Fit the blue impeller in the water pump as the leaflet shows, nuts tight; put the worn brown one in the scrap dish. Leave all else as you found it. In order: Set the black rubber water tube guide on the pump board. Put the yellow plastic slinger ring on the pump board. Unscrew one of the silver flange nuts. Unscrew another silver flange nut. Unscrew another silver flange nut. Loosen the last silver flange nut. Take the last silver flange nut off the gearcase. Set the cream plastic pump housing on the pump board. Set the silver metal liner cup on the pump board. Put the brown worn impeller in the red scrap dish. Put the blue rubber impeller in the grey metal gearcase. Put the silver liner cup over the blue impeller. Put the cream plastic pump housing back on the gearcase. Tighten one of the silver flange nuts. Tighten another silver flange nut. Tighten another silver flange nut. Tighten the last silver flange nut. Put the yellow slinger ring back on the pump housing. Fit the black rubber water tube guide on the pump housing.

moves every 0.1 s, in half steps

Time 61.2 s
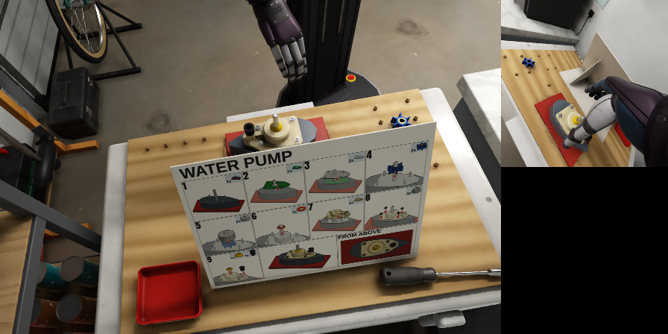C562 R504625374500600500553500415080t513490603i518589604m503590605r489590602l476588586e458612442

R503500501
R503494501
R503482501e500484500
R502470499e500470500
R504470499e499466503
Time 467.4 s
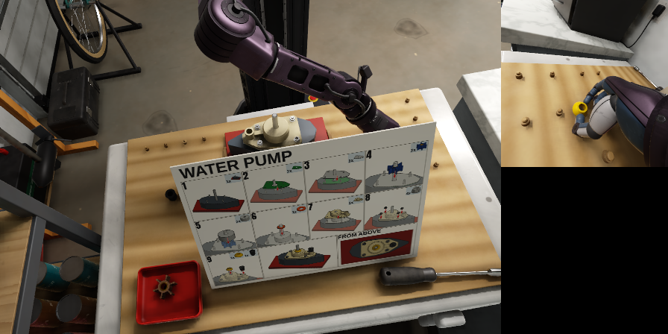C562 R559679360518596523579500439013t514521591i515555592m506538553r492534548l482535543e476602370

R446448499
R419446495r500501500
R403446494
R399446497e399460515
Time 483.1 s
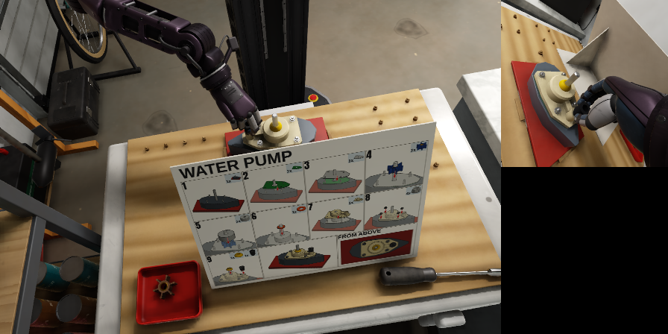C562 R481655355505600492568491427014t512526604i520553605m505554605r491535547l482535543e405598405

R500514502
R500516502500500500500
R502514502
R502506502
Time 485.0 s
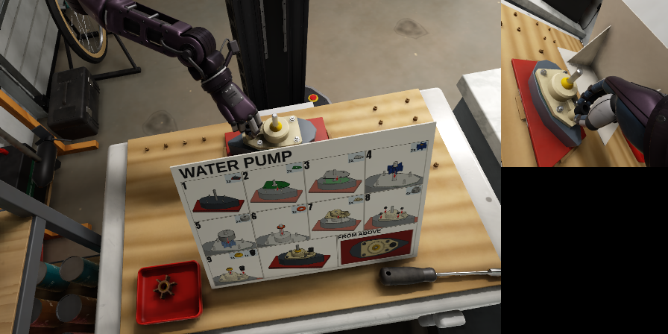C562 R481657355505600492568491427018t512525604i520554605m505556605r491535547l482535542e406598405

Rt501490500i500511500m500509500r500500502l500500502
Rt501492500i500508500r500499505l501498503
Rm500504500l501498505
Rl500499503
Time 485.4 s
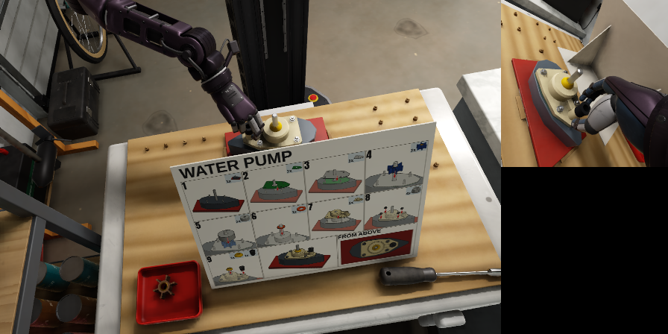C562 R481657355505600492568491427035t513516604i520563605m505564605r492534551l482533545e406598405

Rr500500502l500500502
R502494500r500500502l500500501
R502476502l501499502
R496454502r500500502
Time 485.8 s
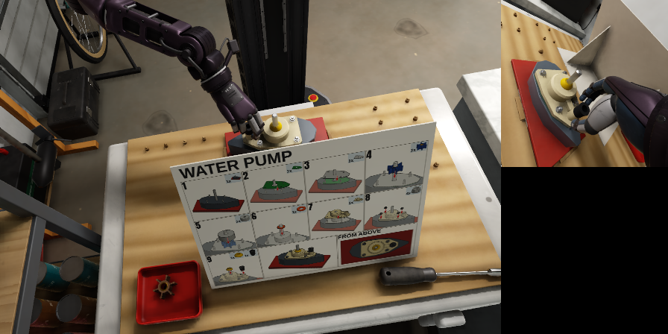C562 R481655355505600492568491427036t513515604i520564605m505564605r492534553l482533548e405598405

R480430504r500500502
R460414505l500500501
R434416508
R416426509
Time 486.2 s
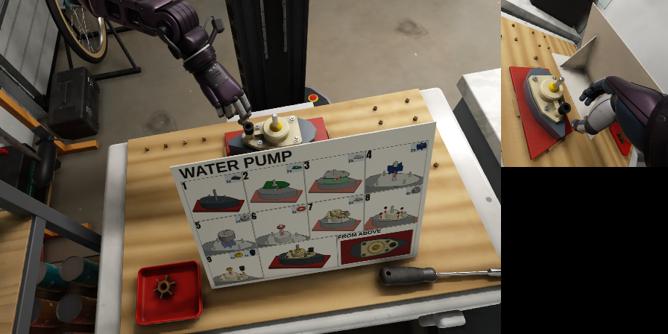C562 R474641356505600492568491427036t513515604i520564605m505564605r492534555l482532549e401598413

R408434508l500501501
R416442507
R448464504
R480486502
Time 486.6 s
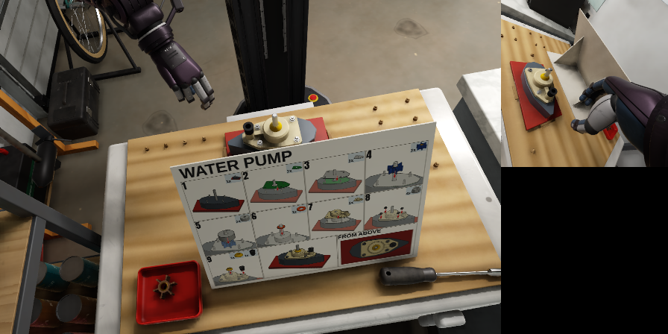C562 R459630357505600492568490427036t513515604i520564605m505564605r492534555l482533550e396601425

hold
hold
hold
hold
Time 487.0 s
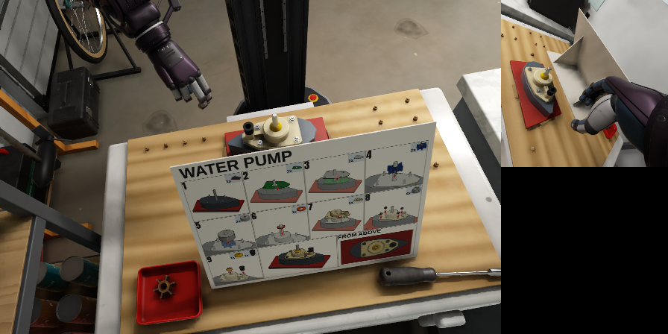C562 R458630357505600492568491427036t513515604i520564605m505564605r492534555l482533550e396601425

hold
hold
hold
hold
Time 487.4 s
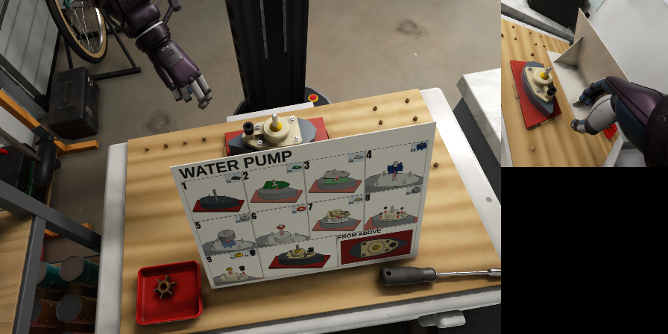C562 R458630357505600492568491427036t513515604i520564605m505564605r492534555l482533550e396601425

hold
hold
hold
hold
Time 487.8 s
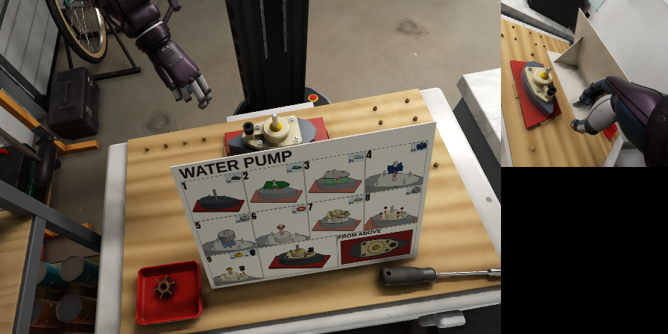C562 R458630357505600492568491427036t513515604i520564605m505564605r492534555l482533550e396601425

done
